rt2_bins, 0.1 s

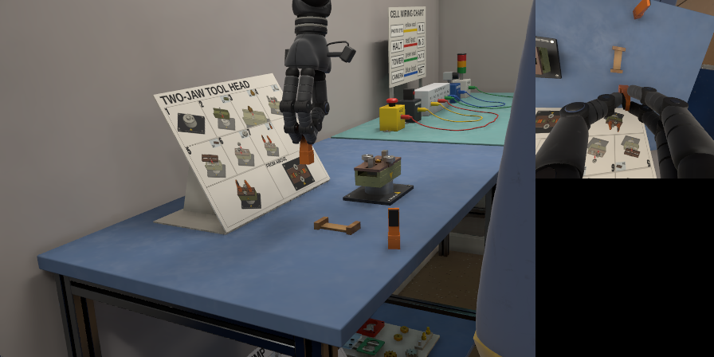R 714 -43 1042, -7 16 -98, -46 87 18, 5, tips 0 -14 176, 15 13 178, -15 14 178. Camera -172 577 1233, 83 -50 -25, -53 -85 -7

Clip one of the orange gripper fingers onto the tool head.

0 131 113 127 128 128 128 255 128 128 128 128 128 128 128 128 128
